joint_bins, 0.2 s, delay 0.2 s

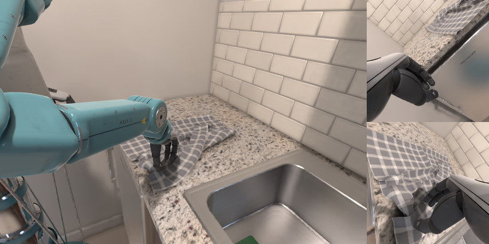R joints -65 30 37 130 46 -38 2, 176 -445 964, 0 -1 -100, 100 -9 0, 42, tips 15 18 125, 21 75 125, 4 75 125. L joints 2 27 -45 124 15 -56 6, 308 31 956, 12 -13 -98, -66 73 -18, 10, tips 15 -34 124, 21 -59 125, 4 -60 125. Torso joints 470. Camera -243 -619 1324, 85 25 -46, 30 -95 5

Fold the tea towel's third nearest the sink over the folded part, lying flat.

127 137 131 121 166 127 80 113 128 128 128 128 128 128 128 128 128 128 128 128 129 128 127 128 26 128 128 128 128 128 128 128 128 128 127
